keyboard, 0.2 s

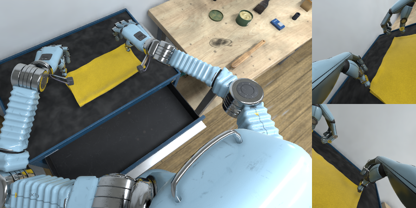R -78 675 573, -23 95 23, -66 -32 68, 43, tips 16 59 128, 25 119 127, 6 119 127, -11 120 123, -28 122 106. L -296 676 441, 0 100 1, 9 1 -100, 42, tips 16 -60 129, 25 -119 128, 7 -118 127, -11 -120 123, -27 -122 106. Camera 1709, 8 91 40, 100 -9 0

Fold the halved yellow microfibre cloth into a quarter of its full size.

R> a17 r4 s32 k1 l1 thumb -1 -2 -1 L> a2 r4 s3 i1 e6 thumb 1 1 -1
